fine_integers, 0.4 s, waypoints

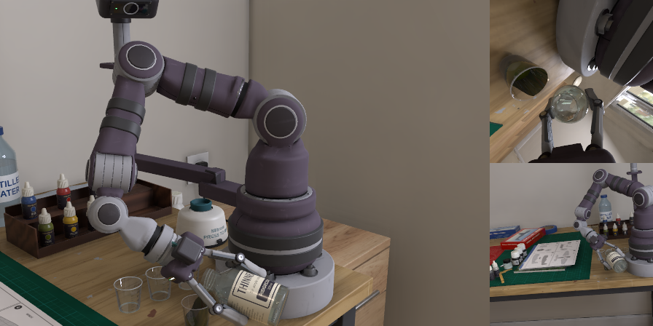R 120 50 59, -60 56 -56, -76 -18 63, 48. Camera 554 437 379, -72 -64 -26, -67 74 1
12024,5000,5898,18928,-19726,-14394,4800

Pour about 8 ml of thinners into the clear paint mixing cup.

12107,4939,5942,18793,-19120,-16045,3576
